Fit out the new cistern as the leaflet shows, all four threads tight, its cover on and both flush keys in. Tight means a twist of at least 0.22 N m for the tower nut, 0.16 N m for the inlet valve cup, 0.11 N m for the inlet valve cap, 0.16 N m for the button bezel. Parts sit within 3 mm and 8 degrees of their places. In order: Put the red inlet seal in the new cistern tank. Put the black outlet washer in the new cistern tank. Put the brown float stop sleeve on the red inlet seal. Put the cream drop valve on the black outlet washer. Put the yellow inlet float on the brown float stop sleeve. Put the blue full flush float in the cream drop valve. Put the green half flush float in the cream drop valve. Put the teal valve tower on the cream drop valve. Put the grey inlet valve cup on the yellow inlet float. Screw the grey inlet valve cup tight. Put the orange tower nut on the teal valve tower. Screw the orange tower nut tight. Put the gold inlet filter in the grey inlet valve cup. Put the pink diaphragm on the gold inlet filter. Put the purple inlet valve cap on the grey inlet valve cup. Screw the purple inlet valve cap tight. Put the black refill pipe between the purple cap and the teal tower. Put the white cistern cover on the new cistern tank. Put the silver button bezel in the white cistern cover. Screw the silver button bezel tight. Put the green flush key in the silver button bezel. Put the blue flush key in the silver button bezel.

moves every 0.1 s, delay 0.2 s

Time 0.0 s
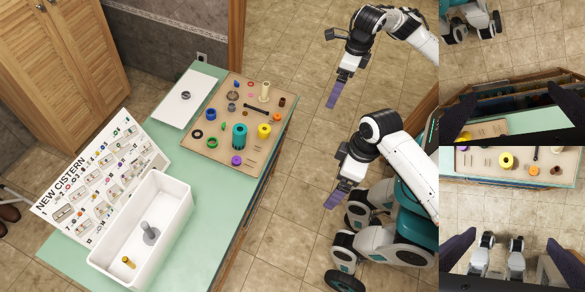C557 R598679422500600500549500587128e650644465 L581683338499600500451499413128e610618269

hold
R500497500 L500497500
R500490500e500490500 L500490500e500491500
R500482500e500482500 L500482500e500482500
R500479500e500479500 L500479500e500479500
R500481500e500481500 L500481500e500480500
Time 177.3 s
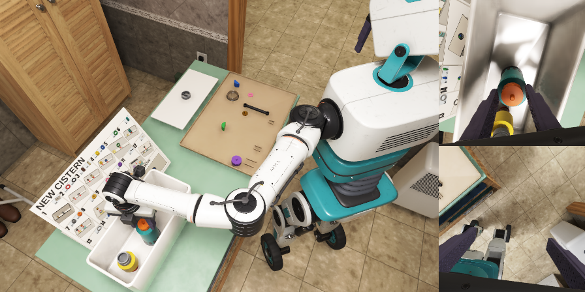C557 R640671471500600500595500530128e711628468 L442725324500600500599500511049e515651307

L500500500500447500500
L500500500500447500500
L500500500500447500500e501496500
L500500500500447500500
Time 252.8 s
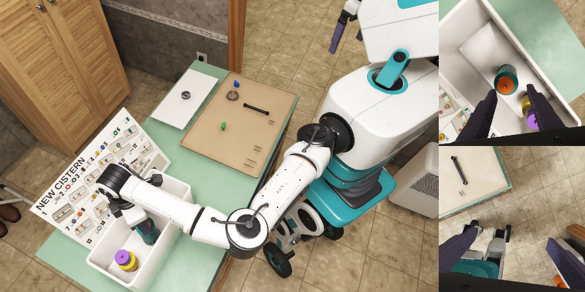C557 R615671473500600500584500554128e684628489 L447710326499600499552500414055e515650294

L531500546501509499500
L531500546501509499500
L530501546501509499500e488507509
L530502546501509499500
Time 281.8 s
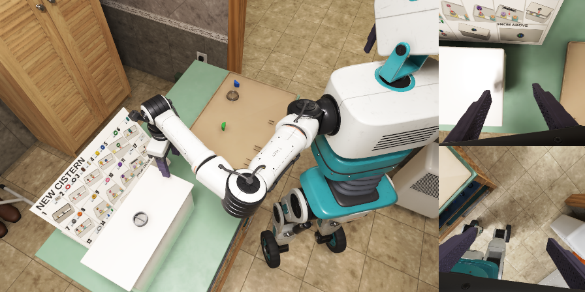C557 R648671469500600500598500522128e719628460 L464706373499600500525501597075e512643316

L520513547500495500500e476504521
L521514547501495500500
L521514547501496499500
L521514546500496500500
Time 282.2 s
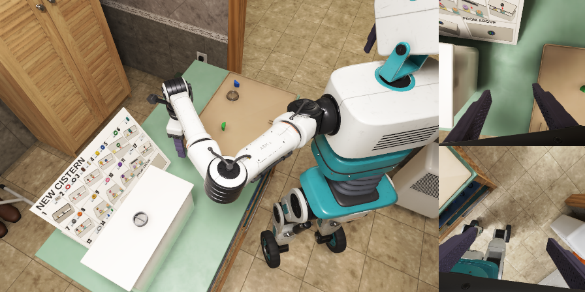C557 R648671469500600500598500522128e719628460 L473712395500600500517501598075e501644325

L521514546500495500500
L521514547501495500500
L520514547501495500500
L520514547501495500500
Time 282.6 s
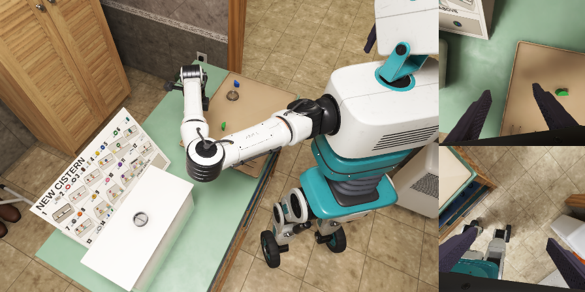C557 R648671469500600500598500522128e719628460 L483719416500600499510501599075e490648341

L521514547501495500500
L521514547500495500500
L521514546500495500500
L521514546501496500500
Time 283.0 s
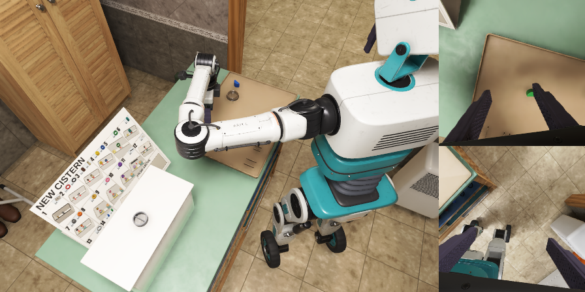C557 R648671469500600500598500522128e719628460 L492725437500600499502501600075e482657363

L520514547501496500500
L520514547501495501500e504517549
L521514547501495501500
L521514547501495500500
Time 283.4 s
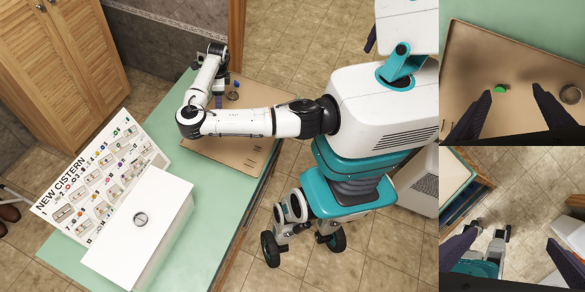C557 R648671469500600500598500522128e719628460 L501731458500600499495501600075e482666386

L520515546500496500500
L520514546501496501500
L520513545501495501500
L516511537501496500500
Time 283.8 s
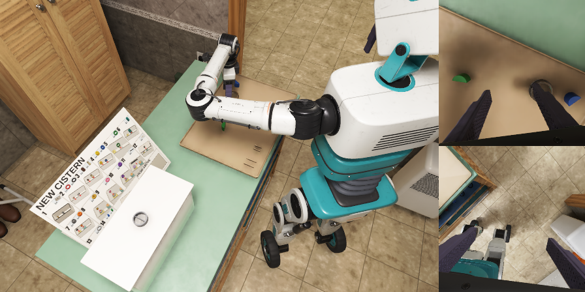C557 R648671469500600500598500522128e719628460 L510738479500600499488501599075e489673407

L511508527501498500500
L505504514
hold
hold
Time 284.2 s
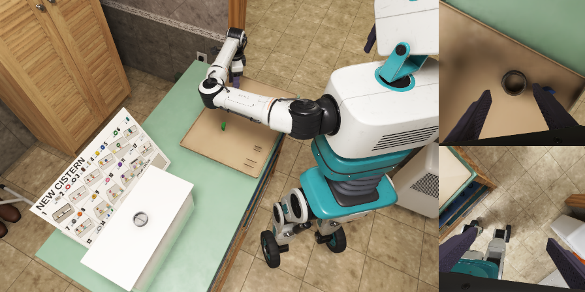C557 R648671469500600500598500522128e719628460 L516741491500600499484501599075e496675419

hold
hold
hold
L500501500
L499501500
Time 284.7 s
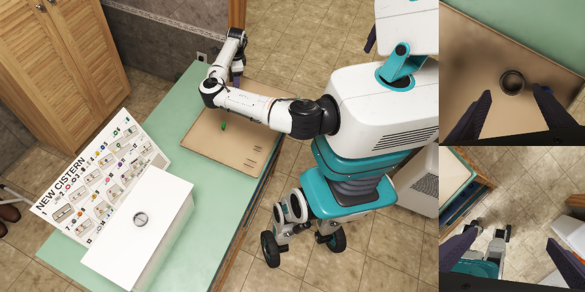C557 R648671469500600500598500522128e719628460 L516741491500600500484500599075e496675419

hold
L500500500500499500500
hold
hold
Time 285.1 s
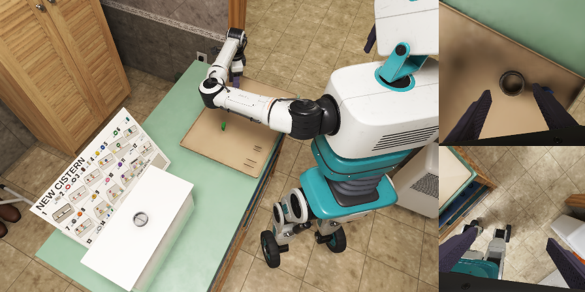C557 R648671469500600500598500522128e719628460 L515742491500600500483500599075e496675419

L499512500
L499523500
L499525500
L499522501
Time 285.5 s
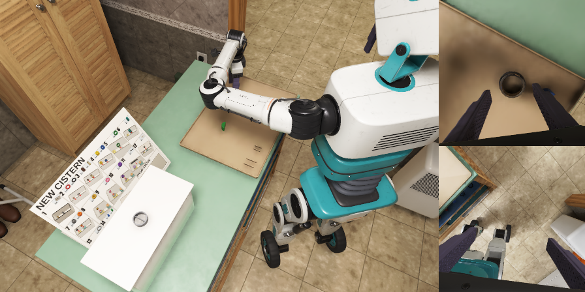C557 R648671469500600500598500522128e719628460 L515747491500600500483500599075e496677419

L500517501
L500512500
L500506500
hold
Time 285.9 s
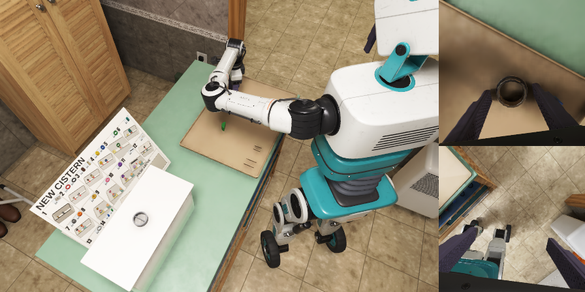C557 R648671469500600500598500522128e719628460 L515755491500600500483500599075e498680419

hold
L500500500501500500460
L500500500500500500460
L500500500500500500460
L500500500500500500460
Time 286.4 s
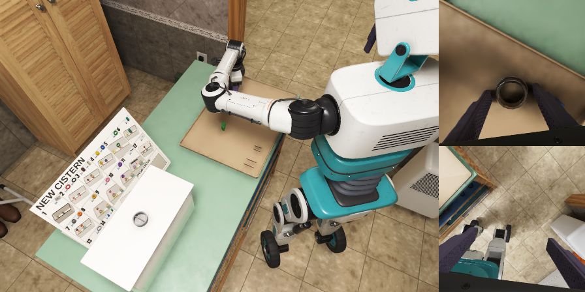C557 R648671469500600500598500522128e719628460 L515755491500600500483500599073e498681418

L500500500500500500490
L500500500500500500490
L500498500500500500490
L498488497500499500500
L496477492500497500500
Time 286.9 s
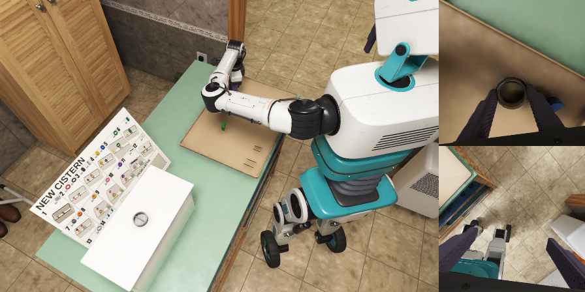C557 R648671469500600500598500522128e719628460 L515755491500600500483500599053e498681418

L489474478500491500500
L483476464500484500500
L479480456499481499500
L478483453499480499500
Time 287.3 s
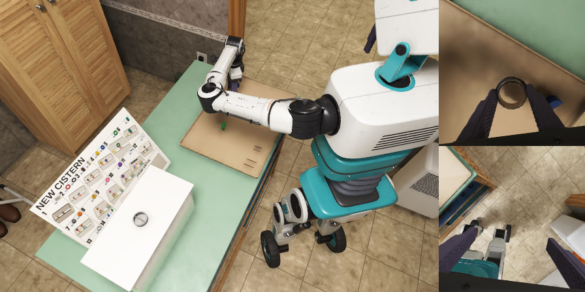C557 R649671469500600500598500522128e719628460 L512746484499600501473499596053e490676409

L477484453499480499500
L478484453499480499500
L478484453499479499500
L477484453498479500500
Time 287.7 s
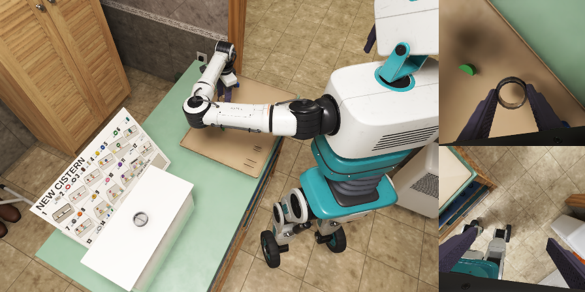C557 R648671469500600500598500522128e719628460 L502738464500600501445499584053e483669387

L477484454499480500500
L478484453499480499500
L477483453499480499500
L477483454499480500500
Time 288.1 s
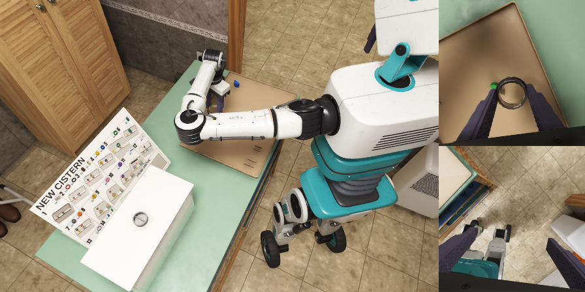C557 R648671469500600500598500522128e719628460 L492731443500600501422499563053e482659365

L478484454499480500500e514479456
L478484454500480500500
L478484454500480500500
L477484454499480500500
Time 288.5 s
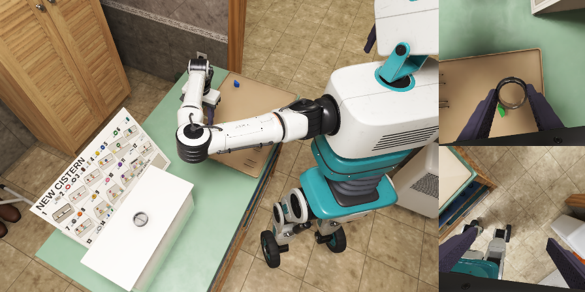C557 R648671469500600500598500522128e719628460 L482723422500600501406500535053e488648345

L477483454499480500500
L477483454499480500500e524490469
L477484454500480500500e523493474
L477484454500480500500e522492478
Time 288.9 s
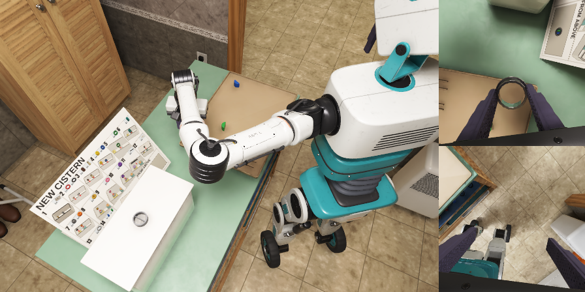C557 R649671469500600500598500522128e719628460 L471715399500600500400500501053e499641329

L478484454499480500500e520492482
L478485454499480500500e518494485
L477487453499480500500e516496487
L476489453499480500500
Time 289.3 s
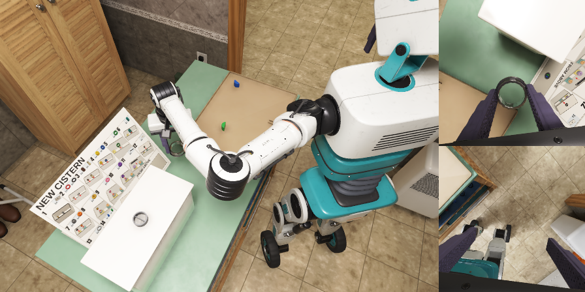C557 R648671469500600500598500522128e719628460 L462708381500600501404500474053e509638320

L476491452499479500500
L476492452499479501500
L477493453499479501500
L478493455499480501500e501500499
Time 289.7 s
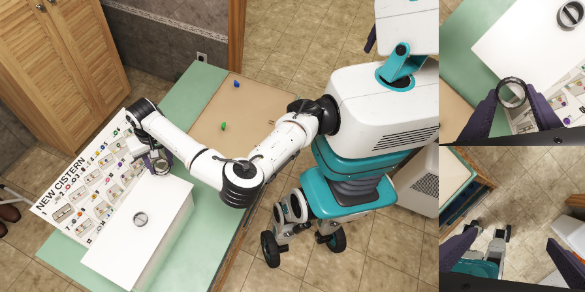C557 R648671469500600500598500522128e719628460 L451704359501600501417501444053e514636317

L481494463499484501500
L486496472499489500500
L493498486499494500500
hold
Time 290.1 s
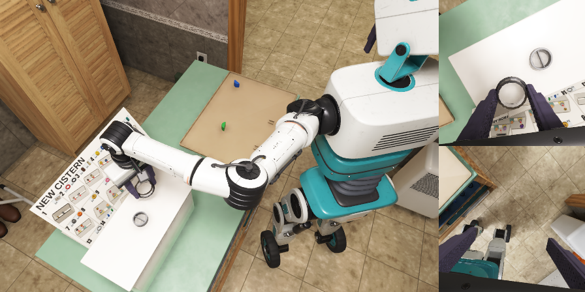C557 R648671469500600500598500522128e719628460 L443701341500600500435501424053e513636317

L500500500
hold
L500500498
L500502489
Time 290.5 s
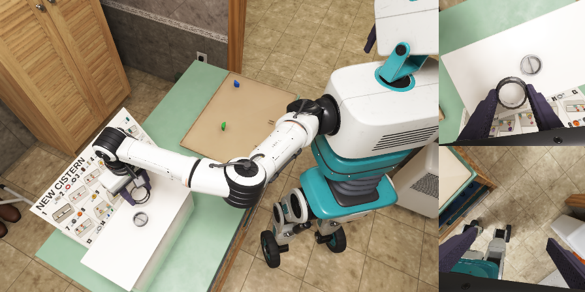C557 R649671469500600500598500522128e719628460 L442701339500600500438500422053e513636317

L500504478501500500500
L501505470
L501507468
L500510478e504508495
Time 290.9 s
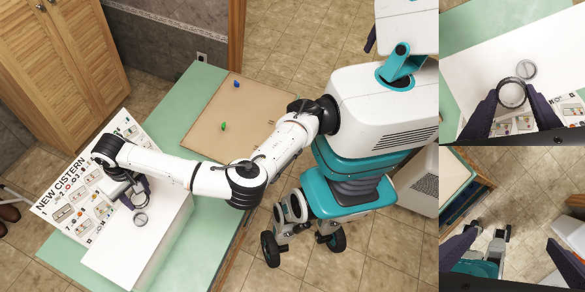C557 R648671469500600500598500522128e719628460 L442702332500600501438501422053e515637315

L500513490
L500512497
L500508499
L500504500
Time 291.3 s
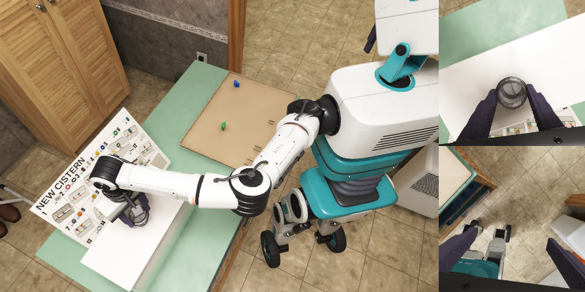C557 R648671469500600500598500522128e719628460 L442707324500600501438501422053e516640314

L500503500
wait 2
L501502501
hold
L500501501
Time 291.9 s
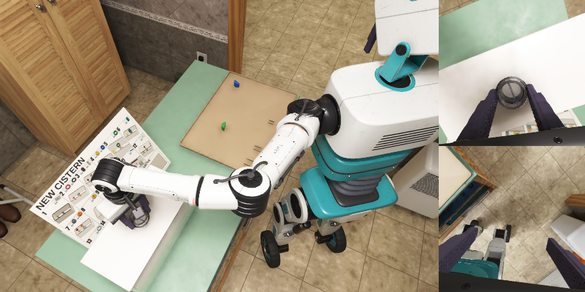C557 R649671469500600500598500522128e719628460 L442708324500600501438501422053e516640313

L499499501
L498499500
hold
L498500499
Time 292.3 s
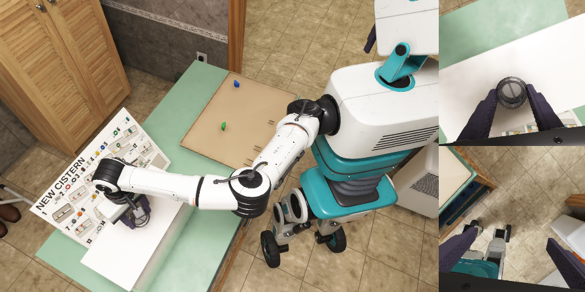C557 R649671469500600500598500522128e719628460 L442708324500600500438501422053e516640314

L499500498
hold
L500500498
L501500499
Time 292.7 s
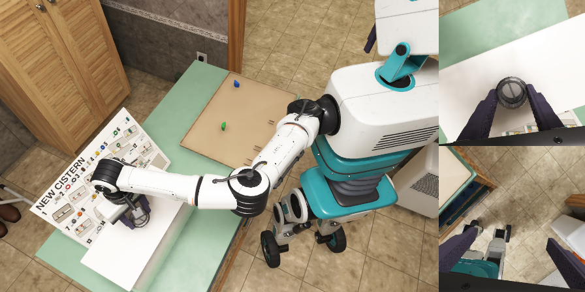C557 R649671469500600500598500522128e719628460 L442708324501600501438501422053e516640314

L501500500
L501500501
hold
L499501500
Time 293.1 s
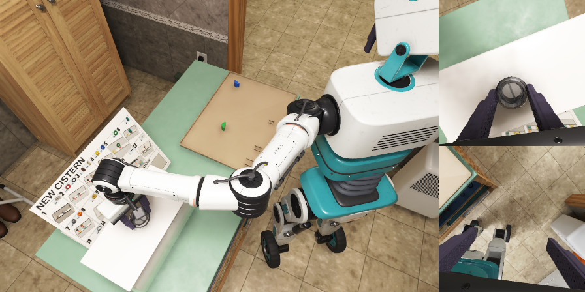C557 R648671469500600500598500522128e719628460 L442708324500600501438500422053e517640313

hold
hold
hold
L500503500
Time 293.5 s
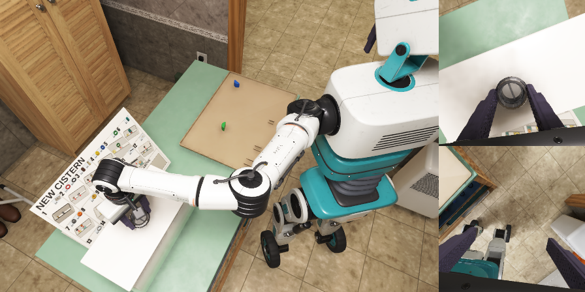C557 R648671469500600500598500522128e719628460 L442708324500600501438501422053e516640313

L500506500
L500505500
L500503500500504500500
L499502500500522500500
L499502500500541501500e500507498
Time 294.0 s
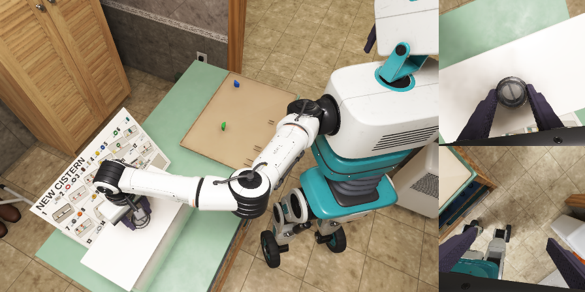C557 R649671469500600500598500522128e719628460 L442710324500600500437500422053e516641313

L499502500500550501500
L499502500500552500500
L499502500500552501500e499508498
L500502500500552501500
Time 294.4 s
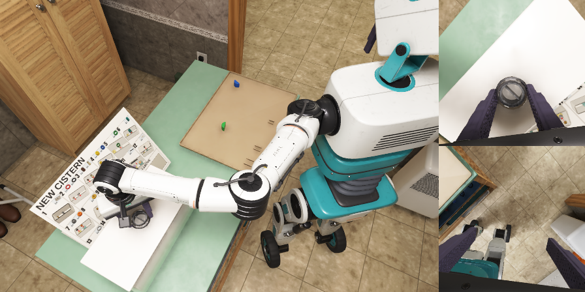C557 R649671469500600500598500522128e719628460 L442710324500600500404500473053e516643313

L500502500500552501500
L500502500501552501500
L500502500501552500500e499508499
L500502500501552500500
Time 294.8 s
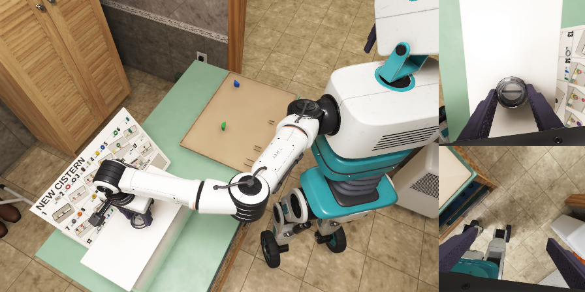C557 R648671469500600500598500522128e719628460 L442710324500600500413500549053e516645313

L500502500501552501500
L500502500501552501500
L500502500501552500500e499507499
L500502500501552500500
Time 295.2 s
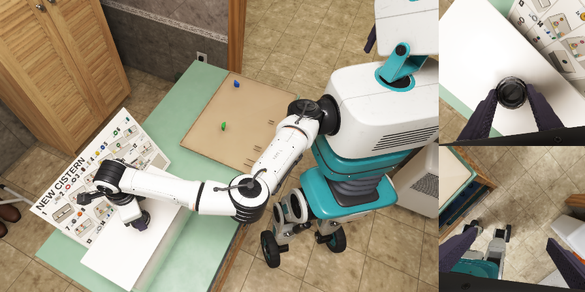C557 R649671469500600500598500522128e719628460 L442710324500600500474500597053e516646312

L500502500501552500500
L500502500501552500500
L500502500501551500500e500506499
L500502500501551500500
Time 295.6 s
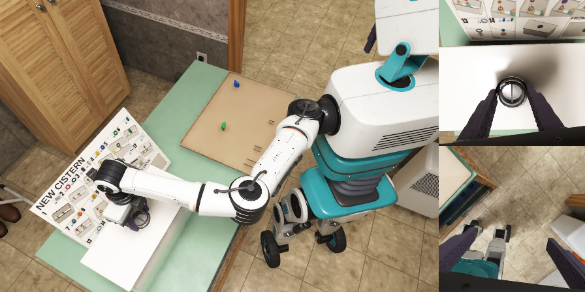C557 R649671469500600500598500522128e719628460 L442710324500600499551501586053e516648312

L500502500501552500500
L500502500501552500500e498504500
L500502499501552499500
L500502499500552500500
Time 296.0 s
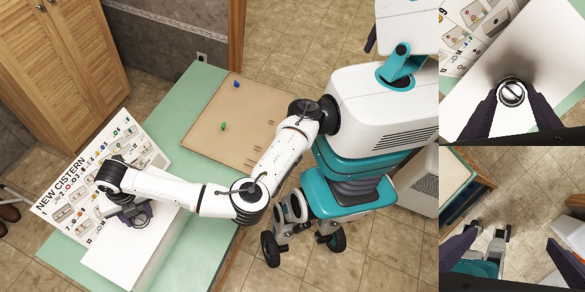C557 R649671469500600500598500522128e719628460 L442710324499600500597501525053e516649312

L500502499500552500500e498505500
L500502500500552500500
L499502500500552500500
L499502500500552500500
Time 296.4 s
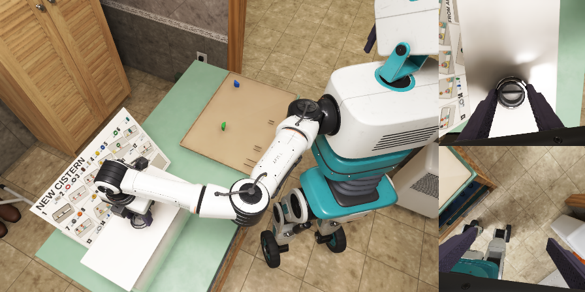C557 R649671469500600500598500522128e719628460 L442710324499600500585501448053e516651312

L499502499500552500500e500503500
L499502499500548500500
L499502500500530500500
hold
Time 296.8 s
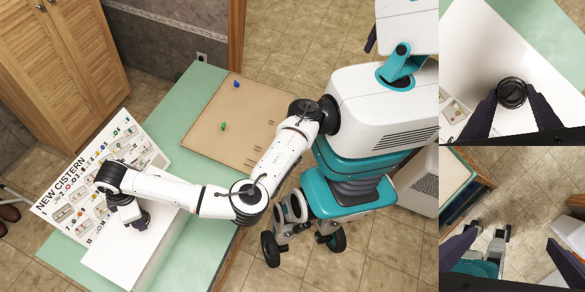C557 R649671469500600500598500522128e719628460 L442710324500600500524500403053e516651312

hold
hold
L499502500500500500514
L499502500500500500510
hold
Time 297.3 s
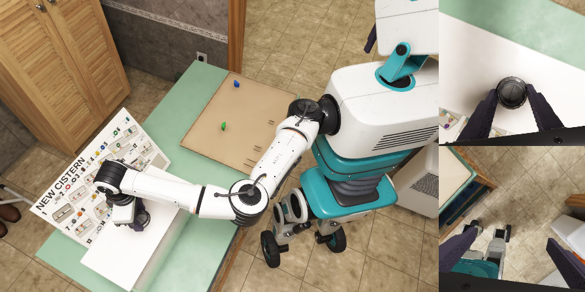C557 R649671469500600500598500522128e719628460 L442710324500600500507500400053e516651312

hold
L500500500500488500500
L501499500500467500500e502502499
L501499499500452500500
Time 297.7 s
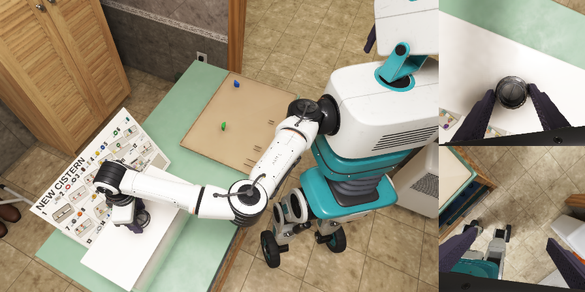C557 R648671469500600500598500522128e719628460 L442711324500600500514500401063e516651312

L500500499500447500500
L500500500500447500500e500498500
L500500500500447500500
L500500500500447500500
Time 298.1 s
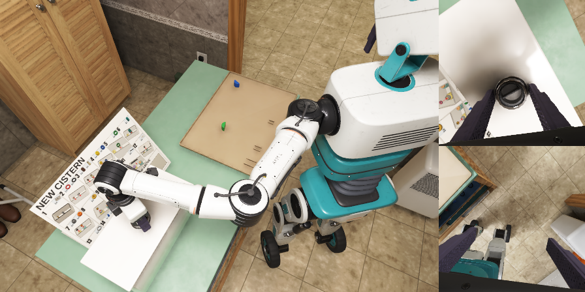C557 R648671469500600500598500522128e719628460 L442711324500600500580500439063e516650312

L500500500500447500500e500499500
L500500500500447500500
L500500500500448500500e500500500
L500500500500448500500
